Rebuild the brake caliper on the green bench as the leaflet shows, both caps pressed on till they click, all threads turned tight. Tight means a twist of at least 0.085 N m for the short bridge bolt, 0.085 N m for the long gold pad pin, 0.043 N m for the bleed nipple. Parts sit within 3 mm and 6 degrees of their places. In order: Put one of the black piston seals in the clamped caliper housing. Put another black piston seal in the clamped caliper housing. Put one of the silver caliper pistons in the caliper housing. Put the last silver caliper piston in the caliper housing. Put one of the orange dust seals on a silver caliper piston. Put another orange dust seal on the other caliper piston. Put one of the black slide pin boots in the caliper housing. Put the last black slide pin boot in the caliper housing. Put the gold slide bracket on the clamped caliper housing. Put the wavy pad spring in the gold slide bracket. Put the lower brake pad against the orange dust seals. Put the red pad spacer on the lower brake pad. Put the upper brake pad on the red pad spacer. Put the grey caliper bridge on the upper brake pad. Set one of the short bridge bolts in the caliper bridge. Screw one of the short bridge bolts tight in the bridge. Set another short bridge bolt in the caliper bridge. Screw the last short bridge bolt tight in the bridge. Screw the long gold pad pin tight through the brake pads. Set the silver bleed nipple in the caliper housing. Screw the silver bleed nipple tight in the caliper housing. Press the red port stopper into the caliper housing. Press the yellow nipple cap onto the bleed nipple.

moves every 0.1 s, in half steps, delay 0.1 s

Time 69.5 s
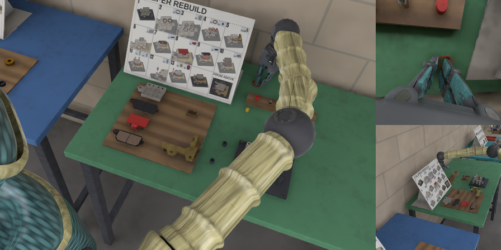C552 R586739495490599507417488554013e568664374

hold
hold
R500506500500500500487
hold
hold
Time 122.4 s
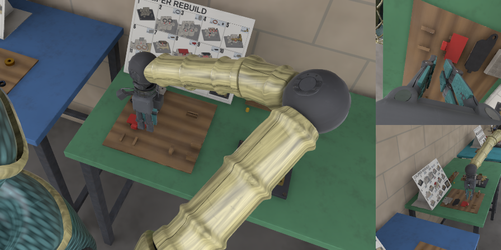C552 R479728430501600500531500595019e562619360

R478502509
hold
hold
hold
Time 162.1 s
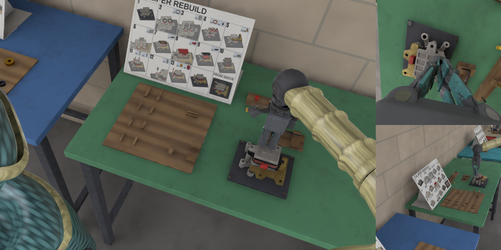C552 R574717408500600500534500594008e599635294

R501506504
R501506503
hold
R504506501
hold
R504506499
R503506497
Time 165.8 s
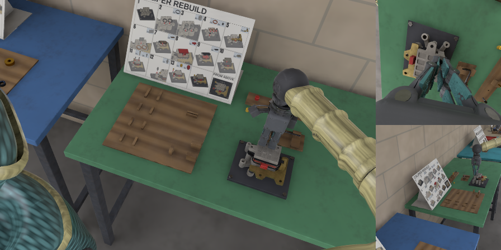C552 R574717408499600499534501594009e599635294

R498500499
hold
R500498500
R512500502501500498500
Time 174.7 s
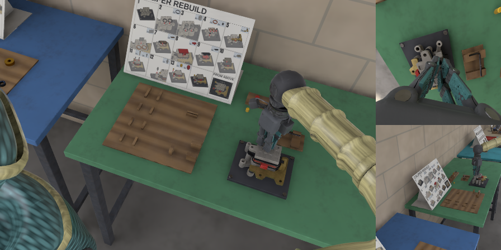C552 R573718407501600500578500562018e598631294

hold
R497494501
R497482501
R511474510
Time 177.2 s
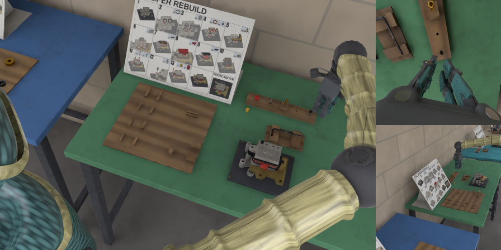C552 R627725449500600500576499565017e591646336

hold
R488510511
R480522521
R484524516
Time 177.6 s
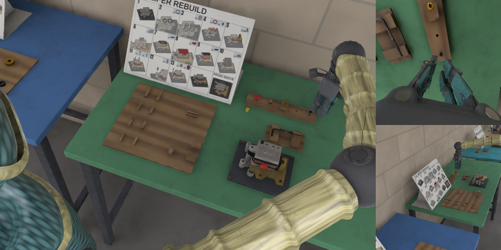C552 R626726450500600500576499565017e591646337

R494518506
R500514500
R500514500
R498510499
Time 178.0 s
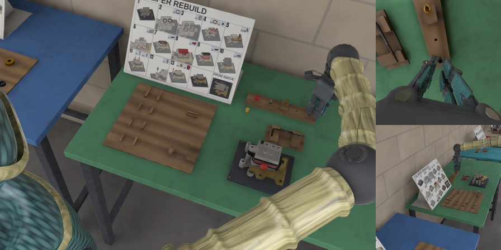C552 R625731452500600500576500565017e590648339

hold
hold
R497498501500500500482
hold
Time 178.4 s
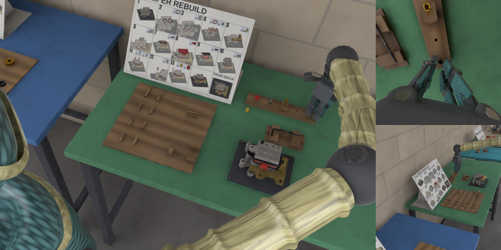C552 R625731452500600500576499565011e591649339

hold
hold
R500500500
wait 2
R498482499
R496462494500498500500
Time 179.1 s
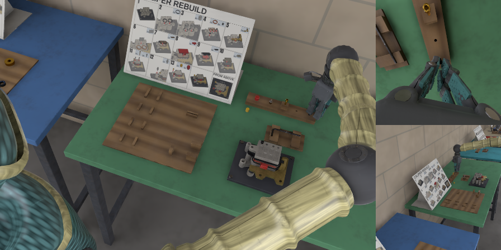C552 R625731452500600500576500565008e591648339

R477448473500492500500
R456446447500486500500
R438454427499478502500
R429466415497472503500
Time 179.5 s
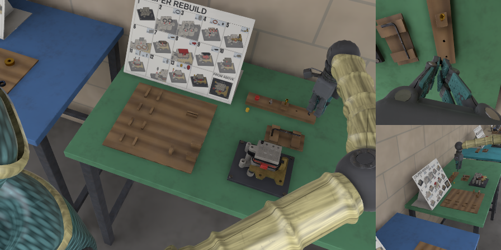C552 R620722446501600501572499569008e593642330

R426472412497470501500
R425472409497470501500
R423470409497470503500
R425472409497470503500
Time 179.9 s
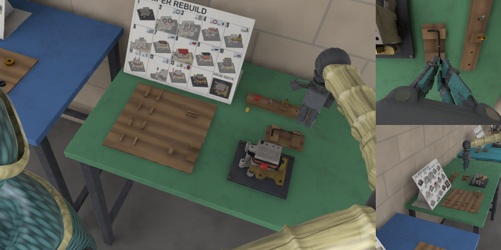C552 R605716428501600501556499583008e597636309

R429474415499472502500
R435478423499476502500
R451488444497482503500
R468498464497490503500
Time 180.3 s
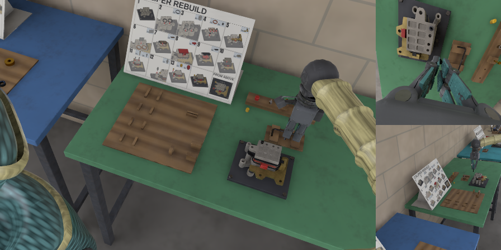C552 R588710408501600501536499593008e600635288

R484504484497496501500
R496502494
hold
hold
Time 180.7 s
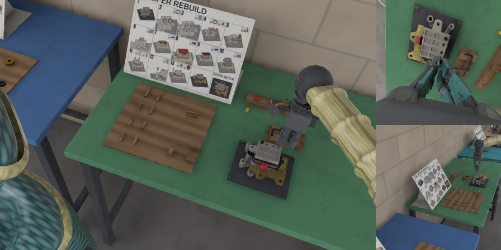C552 R586710404500600500533500594008e600636286

hold
R498504499
R500506500
R500506500
R500506500
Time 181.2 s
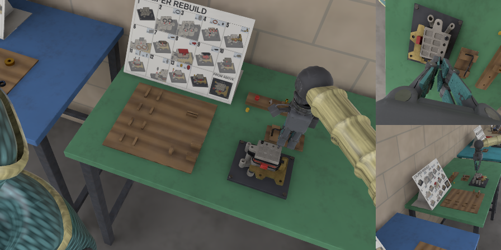C552 R586711404500600500533500594008e600636286

R498506499
R498504499
R497506501
R497508501
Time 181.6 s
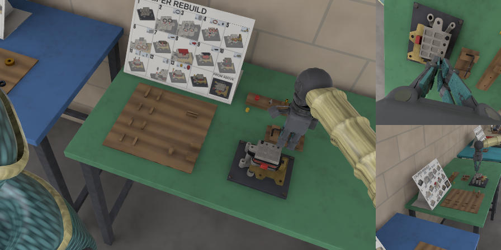C552 R586712404500600500533500594008e600637286

R499508502
R500508500
R498508499
R498508499
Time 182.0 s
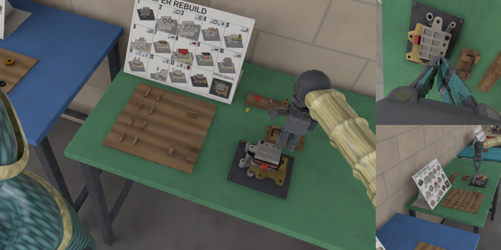C552 R586714404500600500533500594008e601637287

R499508502
R499508502
R498508499
R498508499
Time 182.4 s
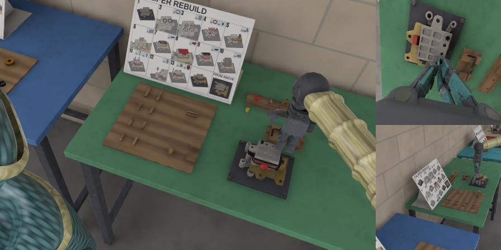C552 R586716405500600500533500594008e601638287

hold
hold
R500502500500500500510
R500502500500500500505
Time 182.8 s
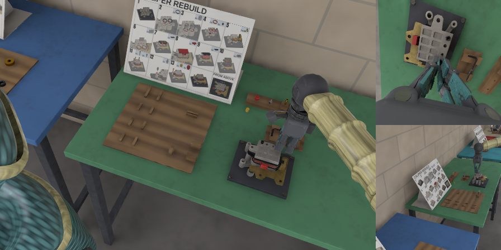C552 R586717404500600500533500594008e601638287

hold
hold
R504500501
R516500501
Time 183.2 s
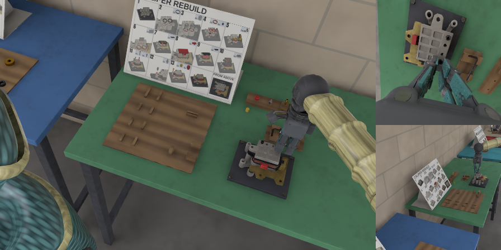C552 R586717404500600500533500594013e601638287

R506500506
R478500514
R464500513
R470498501
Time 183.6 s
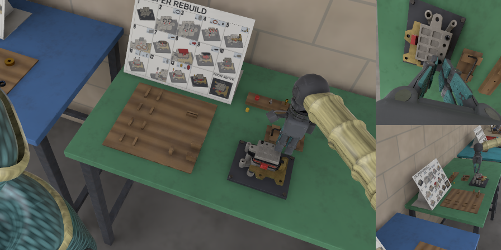C552 R584718405500600500533501594013e601637289

R496498486
R530498479e507518473
R542500487
R529500501
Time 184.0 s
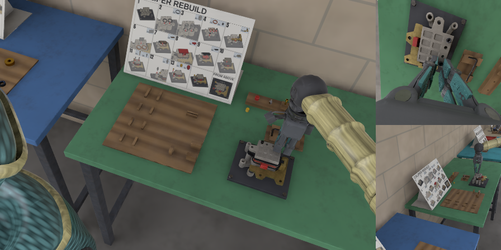C552 R586717404500600500533500594013e601639286

R497498516
R465498524
R455498514
R468498500
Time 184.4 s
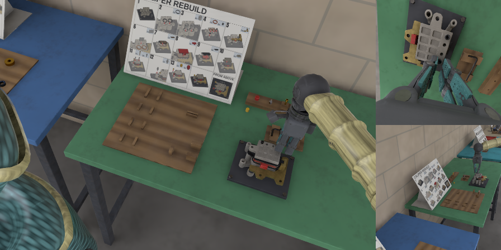C552 R584718406500600500533501594013e601638289

R498498487
R530500479
R542500487
R527500501
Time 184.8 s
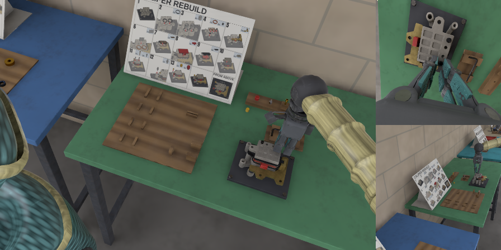C552 R587718403500600500533500594013e601639285

R497498516
R467498523
R457498515
R471498499
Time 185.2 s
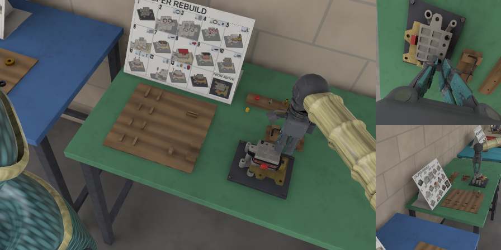C552 R585718405500600500533501594014e601638288

R498498487
R530500480
R540500488
R523502501
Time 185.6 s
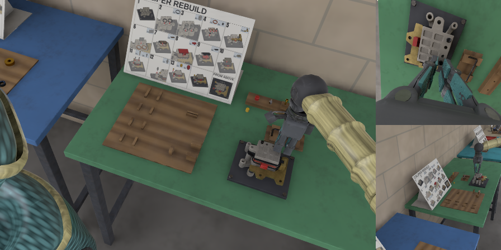C552 R586717404500600500533500594013e601638286

R494500517
R467498523
R464498513
R479498495
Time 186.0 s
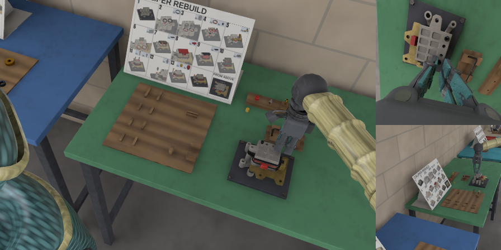C552 R584718406500600500533501594013e601637289

R503498484
R528500480
R535500489
R520500504
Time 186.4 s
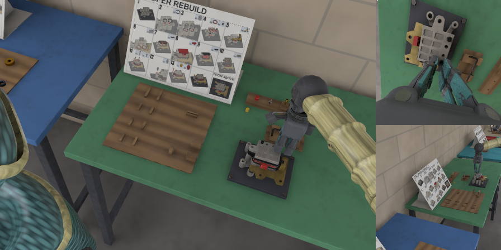C552 R586717404500600500533500594014e601638286

R494500517
R470498521
R465500511
R478500497
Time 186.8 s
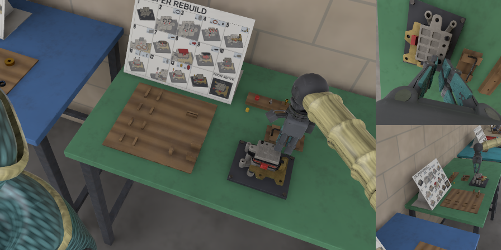C552 R585717405500600499533501594014e601638288

R503500484
R528498480
R534500488
R520500504
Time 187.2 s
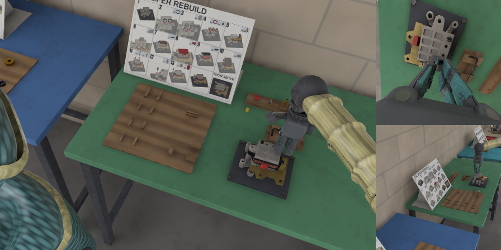C552 R587718403500600500533500594013e601639285

R494500517
R469498523
R464500513
R478500497e502506494
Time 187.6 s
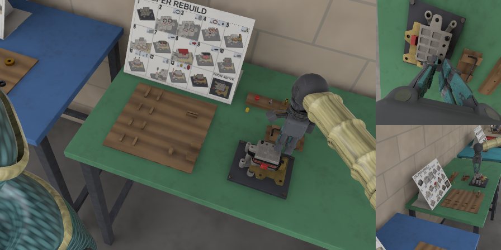C552 R585717405500600499533501594014e601637288

R503500484
R528500480
R533500490
R518500504
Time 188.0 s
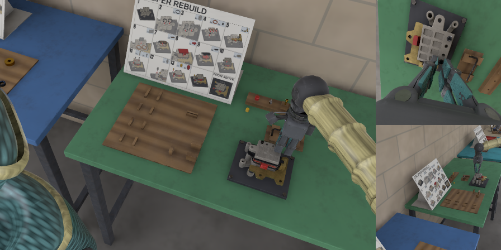C552 R587718403500600501533500594013e601639285

R494498517
R470498521
R466498512
R479498495
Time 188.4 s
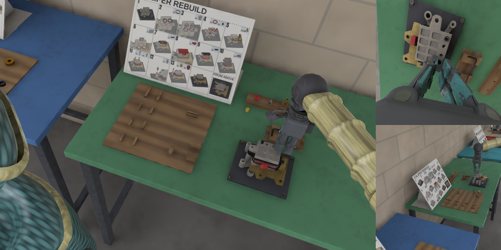C552 R585718405500600500533500594014e601638288

R503500486
R527500482
R527500488
R504500501
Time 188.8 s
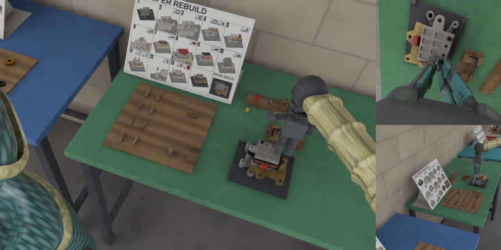C552 R586718403500600500533500594013e601639286

R488498511
R489498509
hold
hold
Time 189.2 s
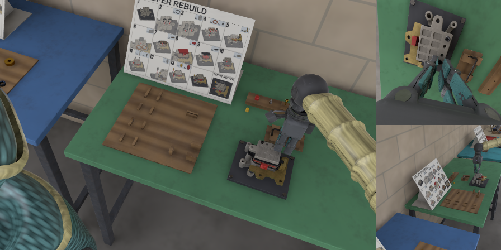C552 R586717404500600500533500594013e601638287

hold
R497500501500500500487
hold
hold
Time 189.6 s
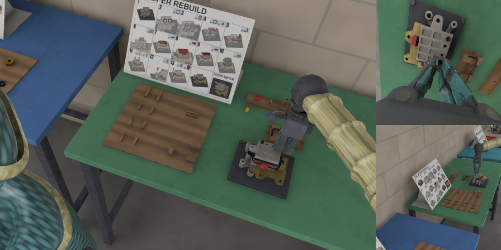C552 R586718404500600500533500594009e601638287

R500498500
R499498497500516500500
R497498495500546500500
R494498492501568498500
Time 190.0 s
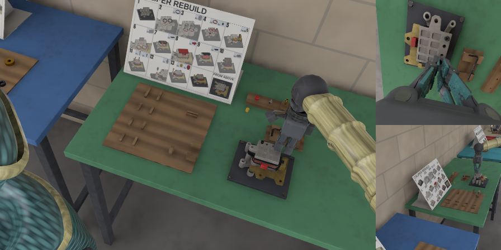C552 R585718404500600500548500588008e601638287

R494498494501574498500
R493498496500558500500
R497498497499528502500
hold
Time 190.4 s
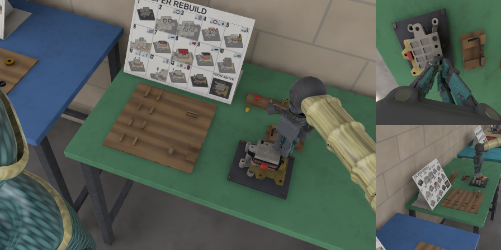C552 R584718403500600500578500563008e600636286

hold
R498498499498514499500
R497498497498526499500
R496498499500520500500
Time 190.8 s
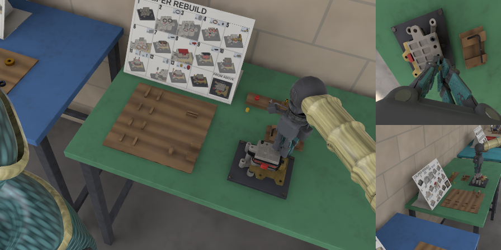C552 R584718403500600500584500555008e600635286

R498498499
hold
hold
R496498499500526500500
R492498497501554498500e498496499
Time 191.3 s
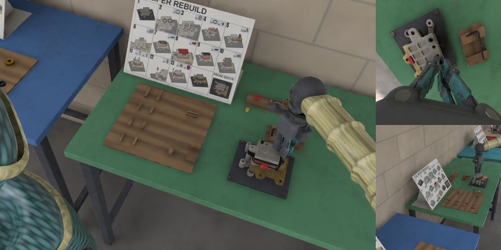C552 R584718403500600500585500552008e600635286

R491498497501564498500
R490498499500566500500
R492498499499566502500
R492498499500560500500
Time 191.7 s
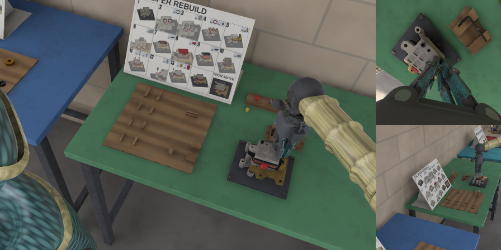C552 R583718402500600500599500511008e599633286

R494498500500536500500
hold
R498498499500502500500
hold
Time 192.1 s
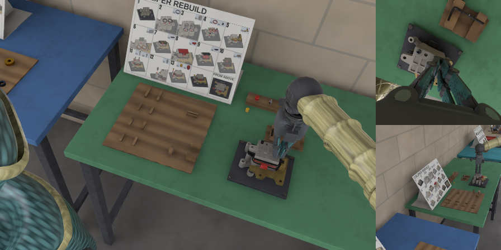C552 R582718402500600500598500482008e598631287

hold
R496498501500522500500
R493498502500540500500
R495498503500530500500
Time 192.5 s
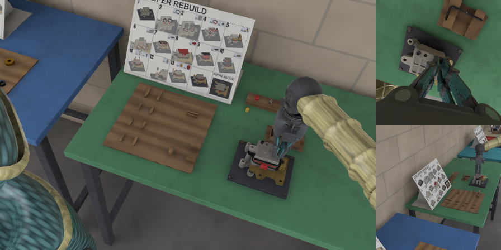C552 R581718402500600500595500468008e598630287

R497498501
hold
hold
R496498501500522500500
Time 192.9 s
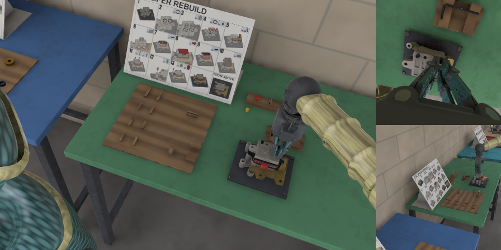C552 R581718402500600500593500464008e598630287

R495498503501544498500
R492498504501552498500
R494498504500550500500
R494498504502550501500
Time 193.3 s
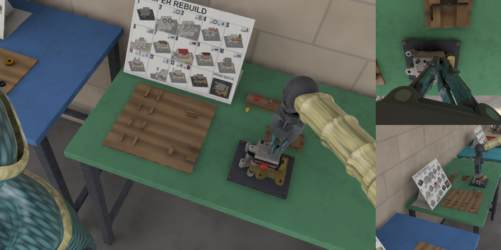C552 R580718403500600500575500434009e596627289

R494498504502548501500
R495498503500530500500
hold
hold
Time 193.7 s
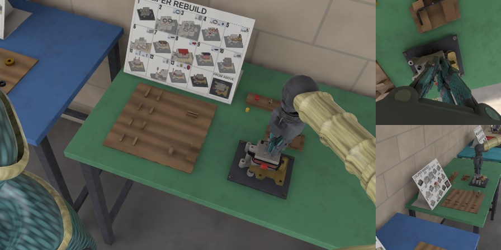C552 R579718403500600500558500419008e596625290

R498498499500500500510
R498498499500500500504
R500498500500492500500
R503500497500460500500
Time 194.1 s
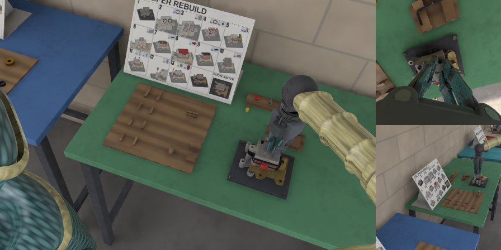C552 R579717403500600500560500420012e596625290

R506500494500424500500
R509500492500406500500e516532484
R510500495500404500500
R509500497500404500500
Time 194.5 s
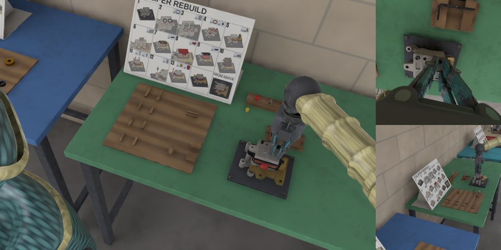C552 R581717402500600500593500463012e598629287

R510500501500404500500
R510500501500402500500
R509500503500402500500
R509500505500404500500
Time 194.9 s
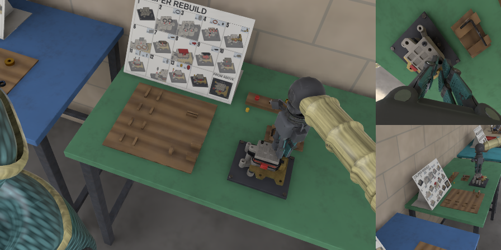C552 R583717402500600500594500534012e600634286

R508500507498404499500
R508498509498404499500
R505498510500410500500
R502498507500444500500e504516506
